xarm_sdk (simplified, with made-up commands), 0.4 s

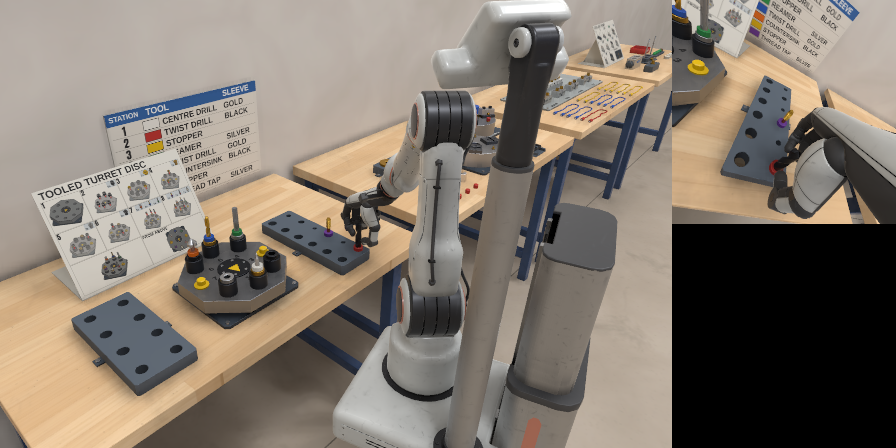R 381 -379 63, 2 6 -100, 87 -50 -1, 22, tips 24 37 155, 24 97 156, 9 62 105, -14 57 94, -30 55 85. Base. Camera -132 803 855, 39 -78 -50, -89 -45 1
arm.set_servo_cartesian([381.5, -379.0, 63.4, -179.2, -3.7, 60.1])
arm.set_gripper_position(135)
arm.move_thumb(23.6, 36.5, 154.5)
arm.move_index(23.9, 96.9, 156.3)
arm.move_middle(9.2, 62.2, 105.2)
arm.move_ring(-14.1, 57.2, 93.8)
arm.move_little(-30.0, 55.4, 84.8)
base.move(0.0, 0.0, 0.0)

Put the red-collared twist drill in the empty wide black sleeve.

arm.set_servo_cartesian([380.9, -379.0, 28.6, -179.4, -3.6, 60.0])
arm.move_thumb(23.4, 36.8, 154.6)
arm.move_index(23.6, 97.1, 156.0)
arm.move_middle(8.2, 62.2, 105.2)
arm.move_ring(-14.0, 57.2, 93.5)
arm.move_little(-29.7, 55.7, 84.5)
base.move(-0.1, -0.2, 0.0)
